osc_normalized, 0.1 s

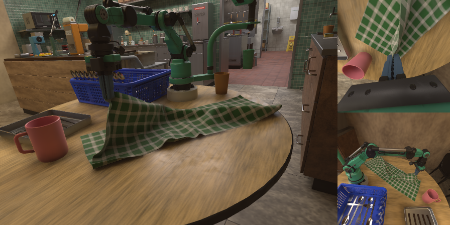R 363 -295 154, 5 -4 -100, 46 89 -1, 2. Camera 868 -243 278, -91 18 -36, 22 97 -8

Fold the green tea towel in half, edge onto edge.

[-0.038, -0.053, -0.008, -0.006, -0.017, -0.122, 0.99]
